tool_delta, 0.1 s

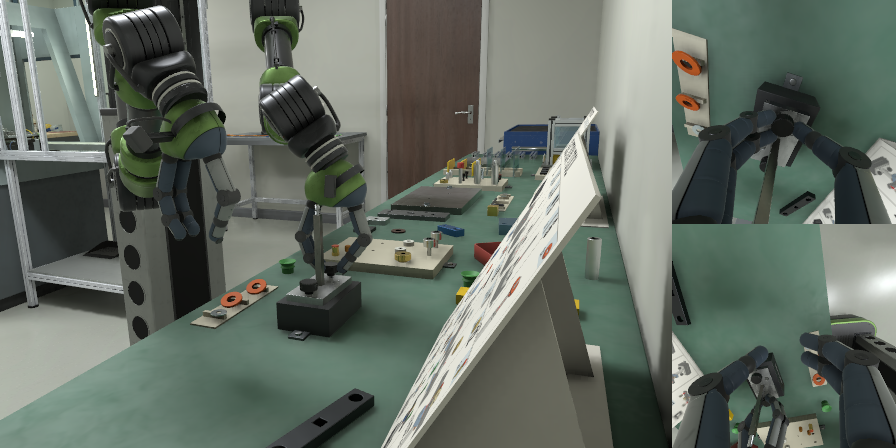R -172 152 655, 0 100 0, -83 0 55, 35, tips 0 -26 145, 12 26 147, -12 26 147. L -14 241 779, -8 99 -9, 97 6 -22, 15, tips 0 17 144, 12 -17 146, -12 -14 145. Base. Camera 313, -1 23 97, 100 3 0

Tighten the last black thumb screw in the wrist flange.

R500500500500500500501t500500500i500500500m500500500 L499500499507505579485t500485494i500513495m500510496 B500500500
